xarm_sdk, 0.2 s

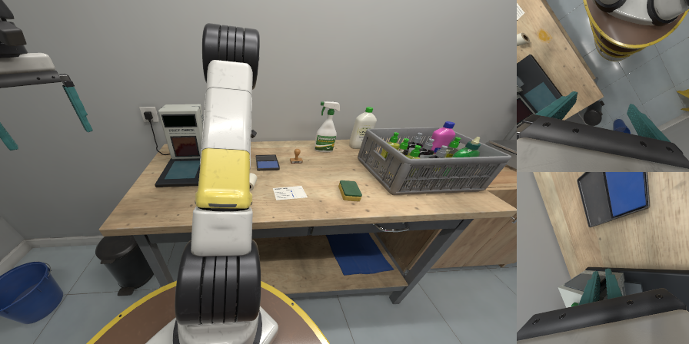R 579 -636 74, 44 -35 -82, -59 58 -56, 15. L 508 -71 357, 0 0 -100, 0 100 0, 110. Camera -77 -69 521, 55 -62 -56, -75 -66 0
right.set_servo_cartesian([579.4, -635.7, 73.6, -145.6, 2.7, -132.8])
right.set_gripper_position(113)
left.set_servo_cartesian([508.0, -71.4, 356.9, 179.9, -0.1, 180.0])
left.set_gripper_position(850)

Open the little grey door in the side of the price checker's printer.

right.set_servo_cartesian([576.7, -640.9, 74.2, -145.2, 2.9, -128.2])
right.set_gripper_position(0)
left.set_servo_cartesian([507.9, -71.5, 356.9, 180.0, -0.1, 179.9])
